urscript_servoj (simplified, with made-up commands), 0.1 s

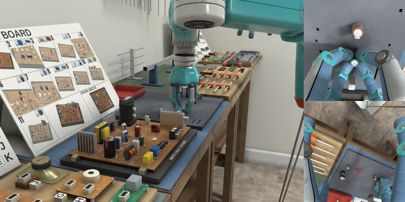R joints 107 17 -54 102 106 -105 21, 286 49 210, 0 0 -100, 0 100 0, 126, tips 0 -73 123, 72 0 123, 0 72 123, -72 0 123. L joints 77 85 -81 125 -90 73 -56, 378 339 10, 0 0 -100, -38 -93 0, 10, tips 0 12 124, 12 0 124, 0 -11 124, -11 0 124. Torso joints 333. Base. Camera -154 1114 296, 62 -74 -27, -77 -64 0
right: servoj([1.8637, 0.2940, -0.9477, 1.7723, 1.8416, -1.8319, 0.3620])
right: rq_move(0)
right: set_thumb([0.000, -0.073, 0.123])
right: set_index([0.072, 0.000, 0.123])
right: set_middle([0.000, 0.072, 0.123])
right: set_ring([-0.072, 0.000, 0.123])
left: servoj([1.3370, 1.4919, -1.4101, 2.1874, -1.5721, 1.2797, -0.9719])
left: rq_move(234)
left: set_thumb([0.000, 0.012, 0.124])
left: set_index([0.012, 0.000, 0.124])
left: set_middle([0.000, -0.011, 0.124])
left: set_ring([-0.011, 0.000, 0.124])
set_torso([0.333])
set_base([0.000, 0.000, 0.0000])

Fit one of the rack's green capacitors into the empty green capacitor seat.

left: servoj([1.3504, 1.4993, -1.3996, 2.1883, -1.5525, 1.2948, -0.9774])
left: rq_move(255)
left: set_thumb([0.000, 0.003, 0.118])
left: set_index([0.000, 0.000, 0.116])
left: set_middle([0.000, 0.003, 0.116])
left: set_ring([0.003, 0.000, 0.116])
set_base([0.000, 0.000, -0.0001])
